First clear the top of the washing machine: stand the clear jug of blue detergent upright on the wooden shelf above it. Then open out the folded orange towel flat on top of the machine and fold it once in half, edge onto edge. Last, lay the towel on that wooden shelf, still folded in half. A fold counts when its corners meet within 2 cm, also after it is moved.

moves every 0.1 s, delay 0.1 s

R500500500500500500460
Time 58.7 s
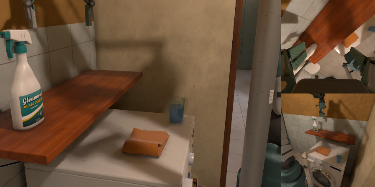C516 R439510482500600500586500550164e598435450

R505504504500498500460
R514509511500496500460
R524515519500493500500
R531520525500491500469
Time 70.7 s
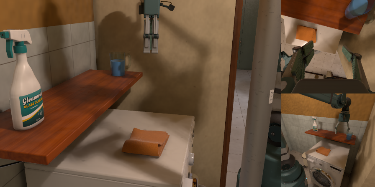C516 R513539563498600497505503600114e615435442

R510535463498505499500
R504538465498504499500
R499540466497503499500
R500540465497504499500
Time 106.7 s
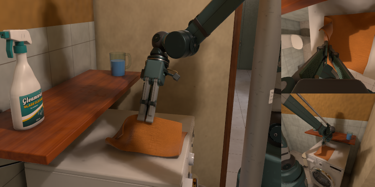C516 R507596505477587456521548585003e611435447

R511517546493499500500
R511520544496499499500
R510522541498499498500
R509523539499499498500
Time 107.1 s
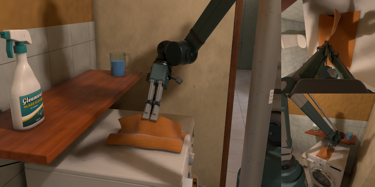C516 R512604524475581447520558579003e595437469

R507522533
R506520526
R505518519501500499500
R504516515
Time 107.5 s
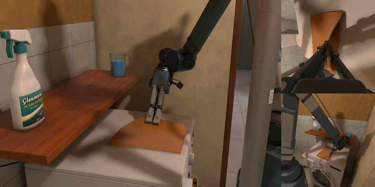C516 R515613538476580445520559578003e587442486

R502509509
hold
R500500500
hold
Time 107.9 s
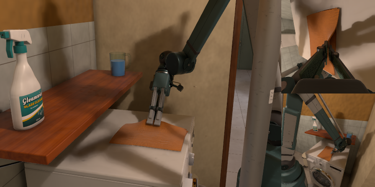C516 R516616541477581446520559578003e585444492

hold
R500501500500500500519
hold
hold
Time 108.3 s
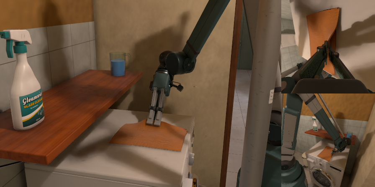C516 R516616541477581446521559578003e585444491

hold
hold
hold
hold
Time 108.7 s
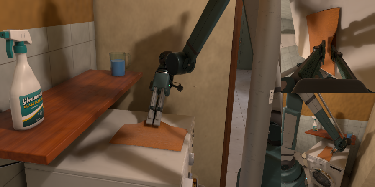C516 R516616541477581446521559578022e585444491

hold
R503493510500500500540
R505486519500499500540
R506481517502495499540
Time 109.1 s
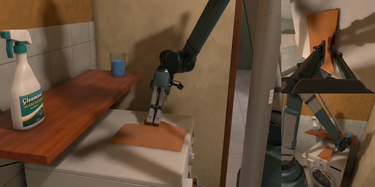C516 R517614544477581446520559578022e586444491

R504479509506491499540
R503480499509487499540
R502484493510485498540
R501486488510484498540
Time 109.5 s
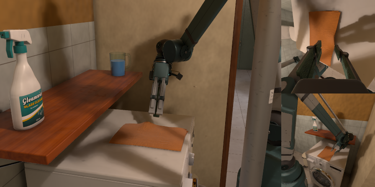C516 R519605547486586451508551586062e589441484

R501488487509484499540
R500490485509484500540
R500493485508484500536
R500496484506484502500
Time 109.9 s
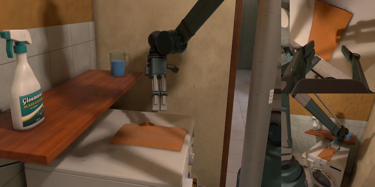C516 R519600541499592462487538592115e593437470

R499498484505483504500
R499500482505483504500
R499502481505483504500
R500503481504483504500
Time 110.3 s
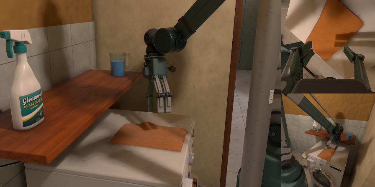C516 R519600533504596471461528588124e598436461

R500503481504483504500
R499503482505483504500
R499503481504483504500
R499503482504483504500
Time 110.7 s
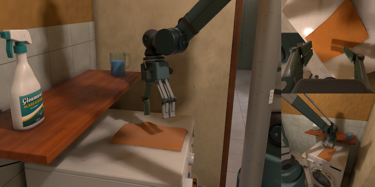C516 R518601525506598480438519576124e604435454

R498503482504483504500
R499502481505483504500
R499503481505483504500
R499503480504483504500
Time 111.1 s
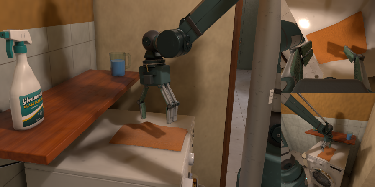C516 R518602516505599489419511557124e611435447

R498503482504483504500
R499502482504483504500
R499502484503485503500
R500502488502489503500
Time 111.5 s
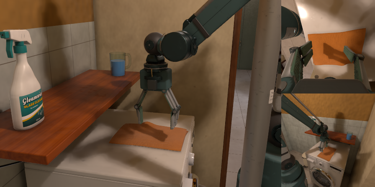C516 R517604508502600498406503534124e619435441

R500502492501493502500
R500501496500497501500
hold
hold
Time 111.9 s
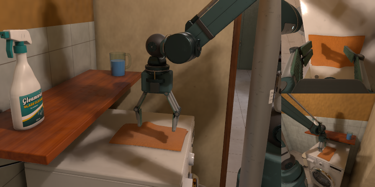C516 R517604505501600500403501525124e623435439

hold
R499509500
R498518500
R497523501
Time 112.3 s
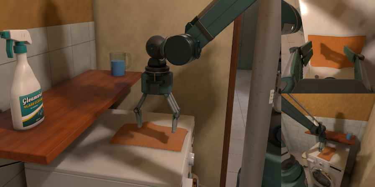C516 R516607505500600500403500525124e621435440

R497523501
R497523501
R499522501
R504516508
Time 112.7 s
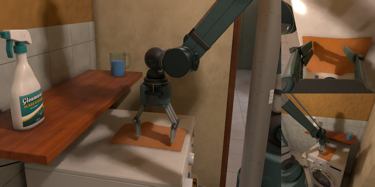C516 R515618506500600500403500525124e610435447

R510508515
R516503519500500500500
R518502522
R520501524501500500497
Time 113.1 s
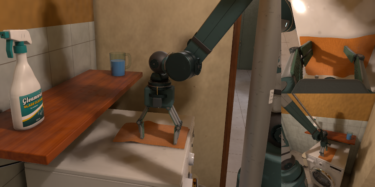C516 R520621512500600499403500525125e606435450

R519501524501500500496
R517502521502500499509
R514502517
R508501509
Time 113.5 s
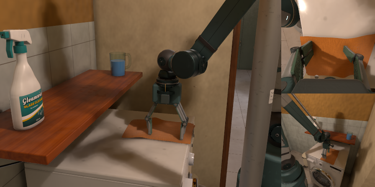C516 R528621522500600499403500525121e606435451

R503502503
hold
hold
hold
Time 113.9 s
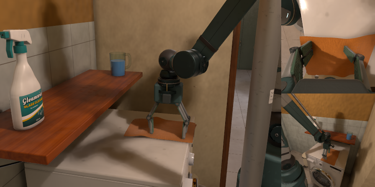C516 R529621523500600500403500525124e606435451

hold
hold
hold
hold
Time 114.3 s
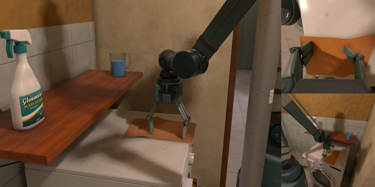C516 R529621523500600500403500525124e607435451

R501491501500500500507
R503480501500500501500
R512477503501500505500
R520479506502500509500
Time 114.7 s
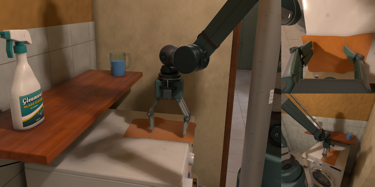C516 R530616523500600500403500525124e611435447

R527484508503500512500
R528491508504500512500
R528495508505500511500
R525495508505500510500
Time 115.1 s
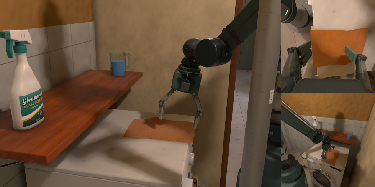C516 R542609527481598503405481525131e624437428

R524495508504501509500
R523496507504501508500
R520497506504500507500
R515498504503500505500
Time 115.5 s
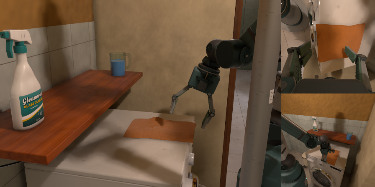C516 R552607530466594507409465524131e625439414

R508499503
hold
hold
hold
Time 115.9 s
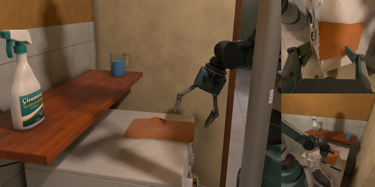C516 R555607531463592509410462523132e623440409

R498510499500501499460
R496521499500500500460
R495527500500500500460
R496526500
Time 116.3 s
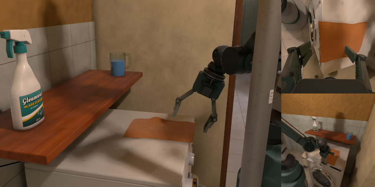C516 R554613531463592510410462523132e622439415

R495522501
R493516502499499499468
R491505502
R490494503
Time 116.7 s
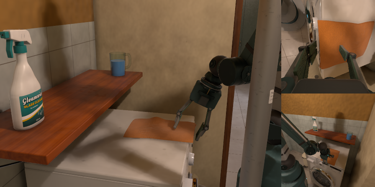C516 R551622531464593510410462523092e616436433

R492487501
R494485502
R493485502
R491488502
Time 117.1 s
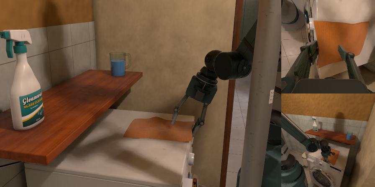C516 R548616532465593509410464523084e618436429

R494493501
hold
hold
hold
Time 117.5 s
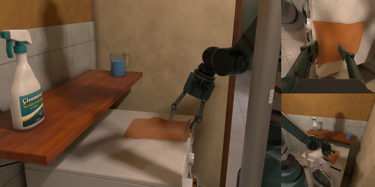C516 R545614533464593509410463523084e620437426

hold
R500500500500500500460
R500500500500500500460
R500500500500500500460
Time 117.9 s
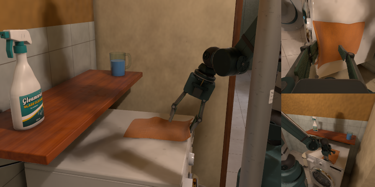C516 R546614533464593509410463523084e620437426

R500500500500500500460
R500500500500500500460
R500500500500500500460
R500500500500500500474
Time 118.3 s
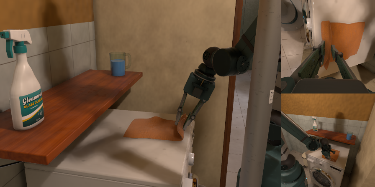C516 R546614533464593509410463523021e620437426

hold
hold
hold
hold
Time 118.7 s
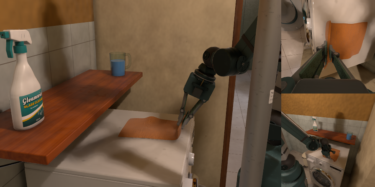C516 R546614533464593509410463523006e620437426

hold
hold
R498488501500502499500
R495474502499504498500
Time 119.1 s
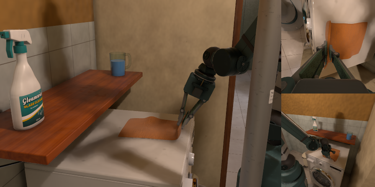C516 R545613533464593509410463523006e620437426

R492462501499506497500
R490454502499507498500
R490449501499507498500
R489448502499508498500
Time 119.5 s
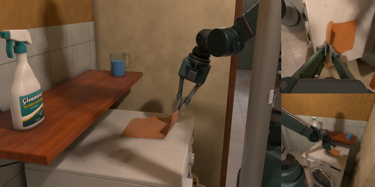C516 R542595534471595510410469532006e631441411

R489448503499508498500
R489448503499508498500
R488448503498510498500
R488448504498512498500
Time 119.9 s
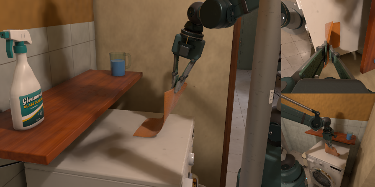C516 R538572535478597511414475543005e641445403

R488449505498514498500
R488449505497515498500
R487449505497514498500
R487448505497514498500
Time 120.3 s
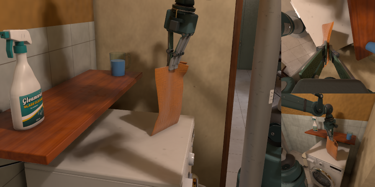C516 R532549537484598512424480561005e645445404

R488448505497515498500
R488449506497515498500
R488450505498514498500
R488453505498513498500
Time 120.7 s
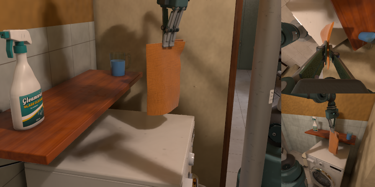C516 R527526539491599511438486577005e643443410

R490462504498511498500
R493474503498508499500
R497487501499504500500
hold
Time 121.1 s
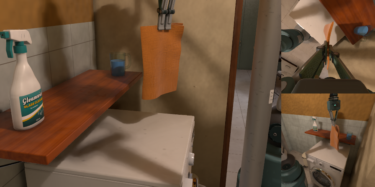C516 R524511541495599509449489585005e640441416

R500500500
R500500500500501500500
hold
hold
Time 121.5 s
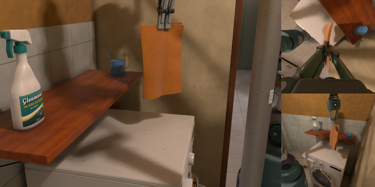C516 R524511541494599509449489586005e639441417

hold
hold
hold
hold
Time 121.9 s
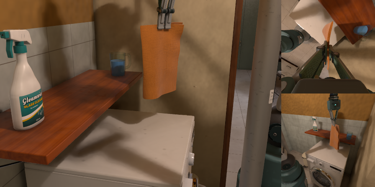C516 R524511541495599509449489586005e639441417

hold
hold
hold
hold
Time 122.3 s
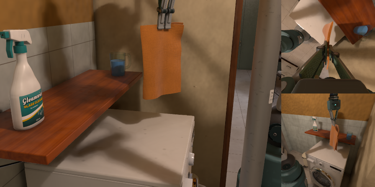C516 R524511541495599509449489586005e639441417

hold
hold
hold
hold
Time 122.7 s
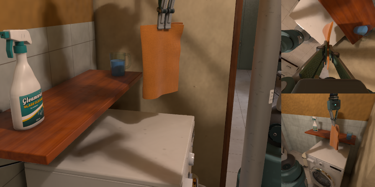C516 R524511541495599509449489586005e639441417

hold
hold
hold
hold
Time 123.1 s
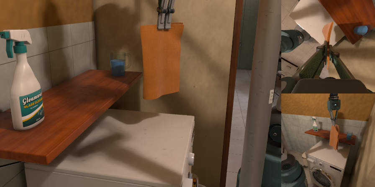C516 R524511541495599509449489586005e639441417

hold
hold
hold
hold
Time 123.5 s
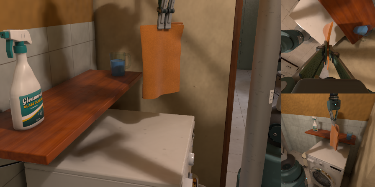C516 R524511541495599509449489586005e639441417

hold
hold
hold
hold
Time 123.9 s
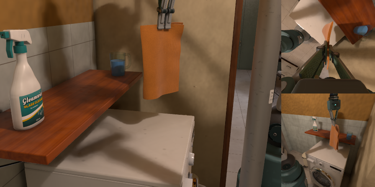C516 R524511541495599509449489586005e639441417

hold
hold
hold
hold
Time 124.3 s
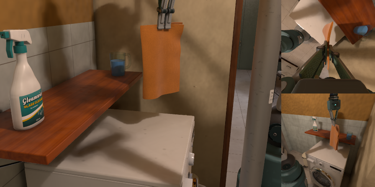C516 R524511541495599509449489586005e639441417

hold
hold
hold
hold
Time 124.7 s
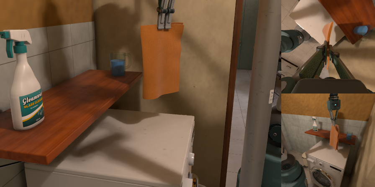C516 R524511541495599509449489586005e639441417

hold
hold
hold
R499498501500501500500
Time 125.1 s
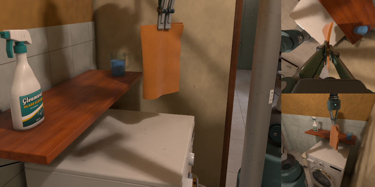C516 R524511541495599509449489586005e639441417

R496493503499505500500
R492487506498509499500
R488481509498514499500
R484478512498517499500
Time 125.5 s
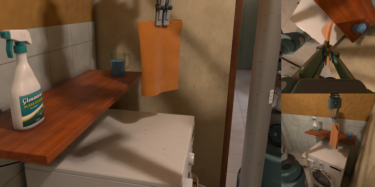C516 R521507542496600508458491590005e637440419

R480479512497518499500
R475481513497518499500
R465487515498515500500
R455492518499512501500
